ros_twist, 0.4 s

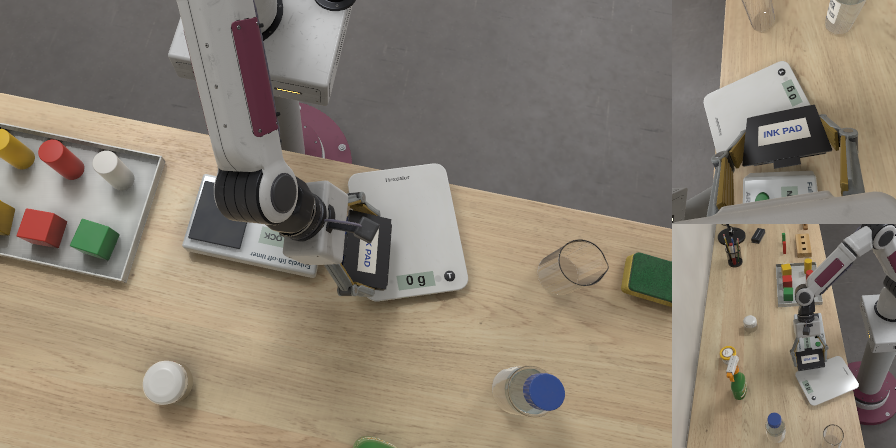R 459 333 76, -6 50 -87, 99 12 0, 109. Camera 658 323 903, -27 -5 -96, -21 98 0

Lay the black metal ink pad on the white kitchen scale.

twist: {linear: {x: -0.102, y: 0.047, z: -0.017}, angular: {x: 0.00, y: -0.01, z: 0.18}}
gripper: {position: 0.102}
